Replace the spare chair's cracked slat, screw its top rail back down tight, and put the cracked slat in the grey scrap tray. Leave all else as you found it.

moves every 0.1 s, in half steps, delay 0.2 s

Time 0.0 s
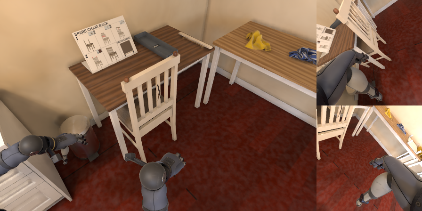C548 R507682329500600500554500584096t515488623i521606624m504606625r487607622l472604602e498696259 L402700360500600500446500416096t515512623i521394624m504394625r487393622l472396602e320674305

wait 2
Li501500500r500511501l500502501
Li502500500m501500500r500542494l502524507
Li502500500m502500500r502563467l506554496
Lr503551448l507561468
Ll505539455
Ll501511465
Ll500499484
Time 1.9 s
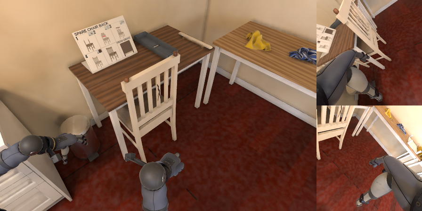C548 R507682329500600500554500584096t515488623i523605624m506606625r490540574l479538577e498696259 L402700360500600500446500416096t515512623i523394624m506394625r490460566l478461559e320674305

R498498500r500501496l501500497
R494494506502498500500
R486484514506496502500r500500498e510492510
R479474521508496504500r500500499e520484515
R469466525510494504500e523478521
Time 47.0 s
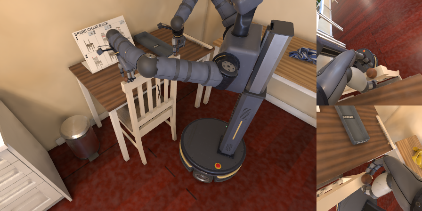C548 R525671521495598481527520594037t515521624i524572625m506573625r490540566l479539559e567578555 L454671458485598513427480566037t515479625i524427626m507427625r490460566l479461560e490617409

R500500502500494500500t500511500i500489500m500489500 L502500498500494500500t500491500i500509500m500509500
R500500500500492500500t500503499i500500499m500501499 L502500498500490500500t500495499i500502499m500501499r500500499l500500499
R498500500500482500500t501510496i499500498m500499497r500500498l500500498 L500502500500482500500t501487496i499503498m499503497r500500497l500500498
R498502500500468500500t501517494i498496497m500495496r500500497 L498502502500468500500t502480493i499506497m499506496l501500497
R498500502500434500500i499494498l501500497 L500500502500438500500t503481494r500500497e502502492
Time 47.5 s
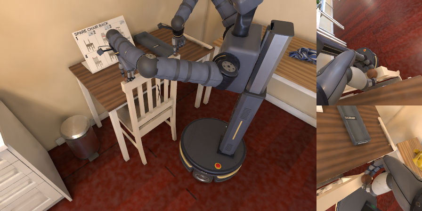C548 R525671521495598481523520595025t515525625i524566626m506566626r490540566l479539559e568578556 L454671458485598512425480563025t515475625i524435626m507434626r490460566l479461560e490617408

R498500502500402500500t500517495i499493499m500492498r500500497 L502500504500406502500t504481495i499509498m500509498r500500497l501499497
R498500500498388502500r500500497l501501498 L504498506500392502500r500500497e503504468
R498500498498384500500i499494499l500501498e542522565 L502498506502388500500i498509498r500500497l500500498
R498500498500384500500r500500497l500500498 L500500506502388500500t503481494m500509497r500500497l500500498e510496450
R498502496500384502500l500500498 L498502504502390500500
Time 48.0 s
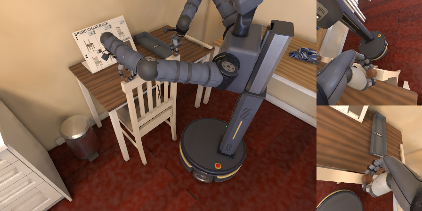C548 R525671521511598483448520583023t516527624i523566625m506566625r491540561l479540555e575582568 L454671458480598497402479493023t515472624i524435625m506434625r490460561l479460555e490618402

R498502496500386502500r499500497l500501498 L498502504500392500500r500499498l500499498
R500502496500390500500e536552561 L498502504500394500500e522490439
R500504496498396500500 L498502502502398500500
R500504496498402500500t499516495r500501499l500501498 L498500500502404500500m500507497r500499499l500499499e526482449
R500502496498402500500e499580544 L496500500500406500500
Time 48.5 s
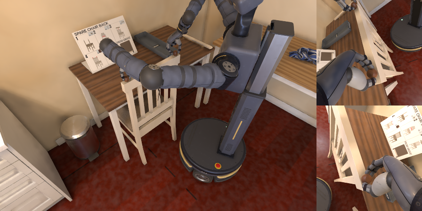C548 R525671520520598502402520495023t516528624i523566625m506566625r490540558l479541552e584595586 L454671458491598481456479413023t515473624i524435625m506435625r490459558l479460552e496616387

R500504496500402500500e483614549 L496502500500404500500
R502504498498400500500r500502499e471630537 L496502500500404500500t504480494m499508497r499499499l500499499
R502504498498400498500e467602517 L498502500500404500500
R502504500500400498500 L498502498500404500500
R502504500500400498500 L498502498498404500500
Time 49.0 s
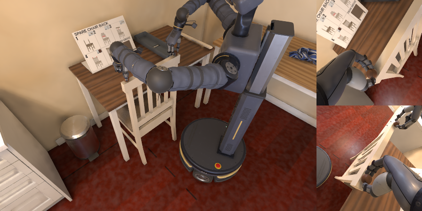C548 R525671520511598517446520418023t515527624i523565625m506566625r490542556l478542551e580620595 L454671458509598482541480411023t514472624i524435625m506434625r490458557l478458551e502608380

R502506500500400498500 L498504498498402500500e500484514
R502506502500396498500 L498504498498398500500e484518512
R502506502500388498500 L496504496498394498500t506481495m500509497r500499499e475526525
R502506502500384498500e443508462 L496504496498390498500
R502506504502384498500e447498460 L498504496498388500500
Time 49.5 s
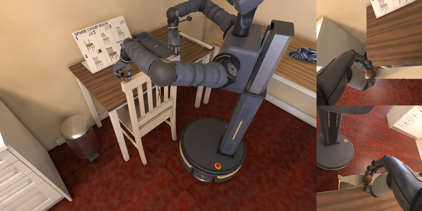C548 R525671520494598519526520406023t516528623i523566625m506566625r490542556l478542551e570627591 L454671458519598495594480471023t513471624i524435625m505433625r490458556l478458551e503605382

R502506504502384498500 L500506496498386500500
R500506504502384498500e461468459 L500506496498388498500
R500508504502384498500e477420459 L502506498496388498500
R500508504502386498500e485416458 L504506498496388498500
R498508504502386498500e487448466 L504506498498388498500
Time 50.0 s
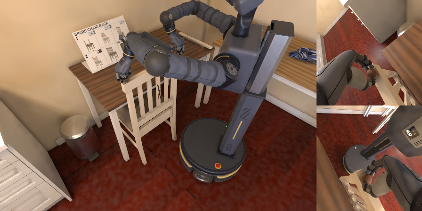C548 R526671521480598504596521479023t515527623i523565625m506566625r490542556l478542551e558625581 L453671458514598515572479566023t515472624i524435625m505434625r490457556l478458551e498603395

R498508504502384498500e489476478 L502506500498388498500
R498508502502414498500e494494490 L502506500498418496500
R500508500502460498500 L500506500500462496500t502481494
R500508500 L500506500500490498500
hold
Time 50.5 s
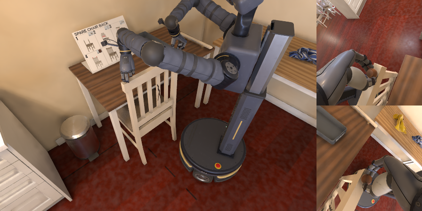C548 R526671521485598485569521569023t515527623i523565625m506565624r490542556l478542551e556612574 L454671458496598520487480597023t516472625i524435625m505434625r490457556l478458551e495603409

R498500500500500500500 L498500500500500500500
hold
hold
R500502500
hold
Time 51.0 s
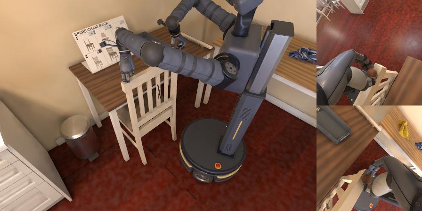C548 R525671521486598485566521573023t515527623i523565625m506566625r490542556l478542551e556612574 L454671458495598521482479596023t515472624i524435625m505434625r490457556l478458551e495603409

R500500500500500500500
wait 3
R500504500502504500500t500511498i500497499m500495498 L500504500500502500500t501488496i499506498m501505498
R500508500502508500500t500503500i500499500m500499500 L500508502498508498500t500497500i500501500m500501500
R500508500500520500500t500499500i500501500m500501500 L498508500498522498500t500501500i500499500m500499500
R500508500500538498500t500498500i500503500m500503500 L498506500500538500500t500502500i500497500m499497500
R500504498500570500500t501497499i500504500m500504500e504500504 L496504502500568500500t500502500i500496500m500496500
